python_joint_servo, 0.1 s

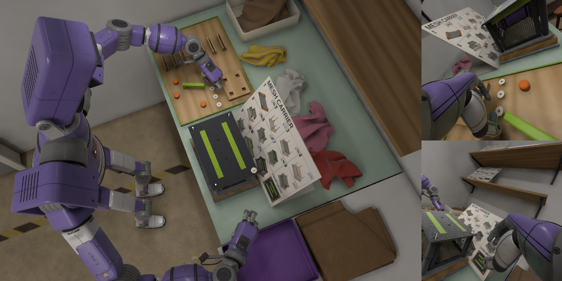R joints 43 52 -25 76 120 -58 -62, 516 -260 235, 14 53 -84, 60 63 50, 34, tips 15 23 124, 24 71 125, 6 71 125, -10 40 66. L joints 36 55 -37 70 96 -45 -60, 452 366 43, 0 -1 -100, -73 69 0, 15, tips 17 -26 107, 17 -68 108, 6 -44 74, -10 -41 66. Torso joints 505. Base. Camera 454 -413 1414, -2 35 -94, 100 -8 -5
right.servo_j([0.747, 0.908, -0.429, 1.331, 2.102, -1.020, -1.084])
right.gripper.move(0.034)
right.move_thumb(0.015, 0.023, 0.124)
right.move_index(0.024, 0.071, 0.125)
right.move_middle(0.006, 0.071, 0.125)
right.move_ring(-0.010, 0.040, 0.066)
left.servo_j([0.621, 0.959, -0.645, 1.228, 1.670, -0.779, -1.042])
left.gripper.move(0.015)
left.move_thumb(0.017, -0.026, 0.107)
left.move_index(0.017, -0.068, 0.108)
left.move_middle(0.006, -0.044, 0.074)
left.move_ring(-0.010, -0.041, 0.066)
torso.move(0.505)
base.move(0.000, 0.000, 0.000)

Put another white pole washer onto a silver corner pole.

right.servo_j([0.747, 0.907, -0.429, 1.330, 2.103, -1.020, -1.085])
right.move_thumb(0.015, 0.022, 0.124)
left.servo_j([0.620, 0.961, -0.649, 1.234, 1.662, -0.774, -1.032])
